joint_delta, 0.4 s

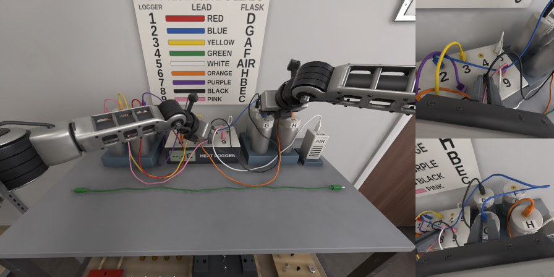R joints 114 49 -107 102 -120 58 64, 608 -219 997, 79 2 -61, 2 -100 0, 11. L joints 87 20 -89 79 -116 44 32, 631 -27 902, 61 -47 -64, -60 -80 0, 11. Torso joints 296. Base. Head -3 31. Camera 129 -4 1192, 85 -4 -52, -4 -100 0

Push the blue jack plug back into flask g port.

R500497500497507502497514 L500500500501499499501514 E501500
